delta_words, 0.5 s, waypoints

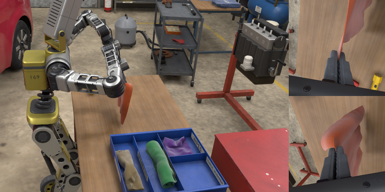R -49 832 1633, 38 91 15, -87 41 -26, 2. L -102 821 1862, 41 91 4, -89 41 -21, 2. Base. Camera 1130, 4 49 87, 100 -7 0

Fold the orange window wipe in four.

R left 6 down 12 away 2 tipnear 1 close 2 L left 8 down 11 away 4 tipaway 3 ccw 2 tipleft 1 open 1 B500500500
